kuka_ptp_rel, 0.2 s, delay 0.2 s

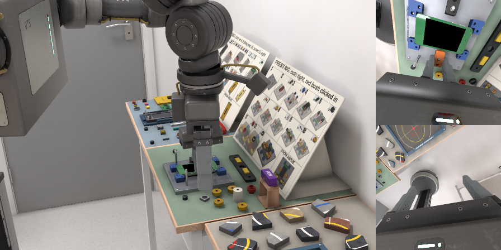R joints -38 141 31 110 -58 29 148, 488 -385 343, 0 0 -100, 0 -100 0, 110. L joints 85 19 -115 100 -64 -9 95, 475 155 53, 0 0 -100, 96 27 0, 19. Torso joints 824. Base. Camera 495 -1078 699, -4 92 -39, 100 2 -5

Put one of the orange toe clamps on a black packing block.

L: PTP_REL {A1 -0.51, A2 -0.13, A3 -0.14, A4 -0.62, A5 0.34, A6 -0.24, A7 -0.46}
L: GRIP(0.0)
